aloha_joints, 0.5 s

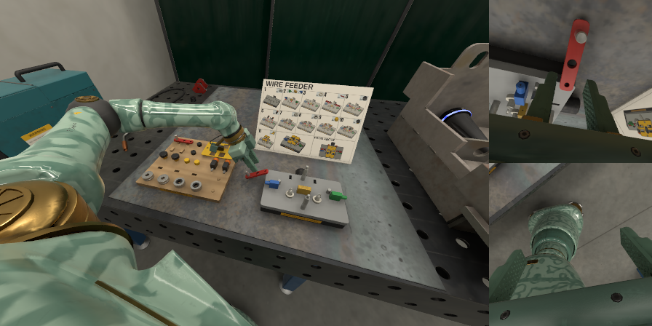R joints 136 50 -88 123 -98 126 -147, 335 -195 333, 0 0 -100, 0 -100 0, 110. L joints 90 65 -92 106 114 -64 -12, 508 256 83, 23 -44 -87, 91 42 3, 32. Torso joints 304. Base. Head 35 44. Camera 147 47 493, 59 41 -70, 57 -82 0
[1.575, 1.143, -1.610, 1.854, 1.990, -1.108, -0.213, 0.29, 2.368, 0.873, -1.541, 2.151, -1.703, 2.204, -2.571, 1.00, 0.304, 0.000, 0.000, 0.000, 0.611, 0.769]

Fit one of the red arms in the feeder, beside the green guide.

[1.534, 1.120, -1.620, 1.820, 1.966, -1.084, -0.234, 0.29, 2.368, 0.873, -1.541, 2.151, -1.703, 2.204, -2.571, 1.00, 0.304, 0.000, 0.000, 0.000, 0.610, 0.769]
